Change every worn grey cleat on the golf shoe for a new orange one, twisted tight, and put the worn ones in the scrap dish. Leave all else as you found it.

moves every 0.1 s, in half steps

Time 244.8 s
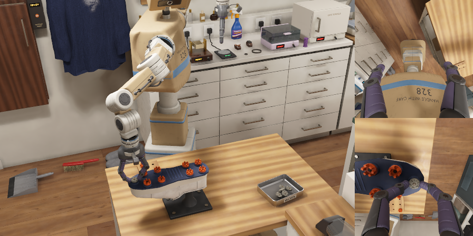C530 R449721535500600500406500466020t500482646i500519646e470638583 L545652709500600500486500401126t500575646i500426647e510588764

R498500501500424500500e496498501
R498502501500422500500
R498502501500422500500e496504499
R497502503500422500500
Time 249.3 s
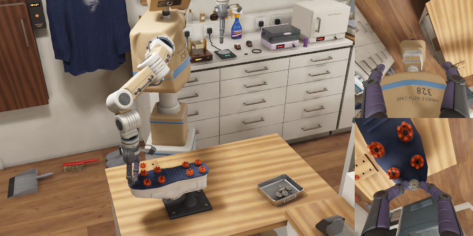C530 R448721533499600500481500402019t500482646i500518646e470637583 L545652709500600500486500401126t500575646i500426647e510588764

R499490504
R499490504
R498490506
R498490506
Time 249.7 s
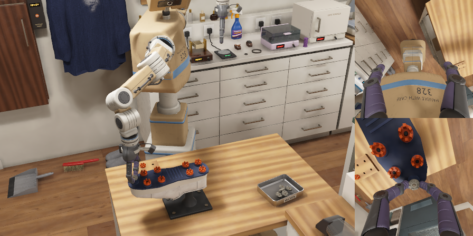C530 R448719533499600500481500402019t500482646i500518646e470637583 L545652709500600500486500401126t500575646i500426647e510588765

R499492504
R499494504
hold
hold
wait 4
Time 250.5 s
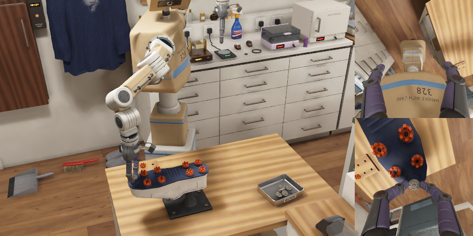C530 R448719533499600500481500402019t500482646i500518646e470636583 L545652709500600500486500401126t500575646i500426647e510588765

R501478504e496482501 Le506492495
R505460506t500515495i500478491
R521456512499500498500
R541462518498502493500t500514495i500479492
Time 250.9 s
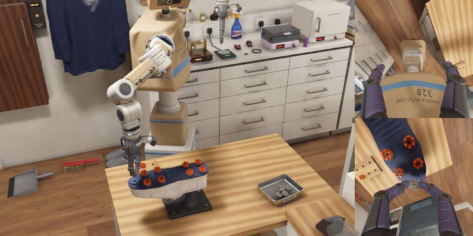C530 R452712534501600500480500402019t500482646i500518646e473631584 L545652709500600501486501401126t500575646i500426647e511587765

R562474522498504491500
R578490527498504491500i500480492e560474515
R585498529496506491500
R585498531497506489500
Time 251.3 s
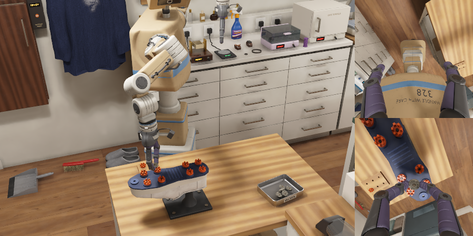C530 R469710539507600497476499403019t500482646i500518646e487624588 L545652709500600501486501401126t500575646i500426647e511586765

R583498530497506489500
R583500530497506489500
R583500528496506491500
R585498529496506491500
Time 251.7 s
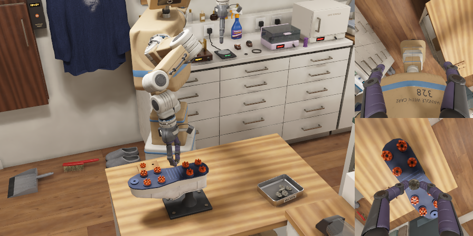C530 R488711545514599493472498404019t500482646i500518646e500621594 L545652709500600501486501401126t500575646i500426647e511586765

R583498528497504489500e537486529
R583498528497504489500
R582496528497506489500
R583496528497506489500
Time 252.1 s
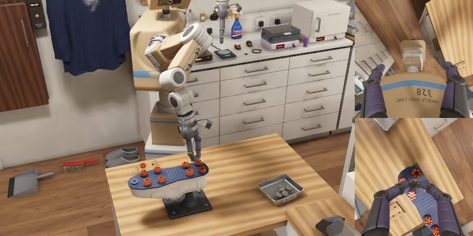C530 R507711551522597490468498405019t500482646i500518646e509618602 L545652709500600500486501401126t500575646i500426647e511587765

R586498527496506491500
R586498527496506491500
R582500528497506489500
R580502525497504489500e527500529
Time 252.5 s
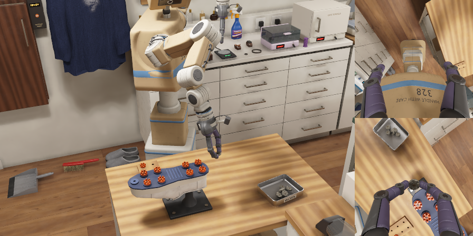C530 R527712556528595487463498407019t500482646i500518646e518618610 L545652709500600500486500401126t500575646i500426647e511587765

R581514523497504489500
R576528520496504491500
R568542516496504491500
R569550514496506491500
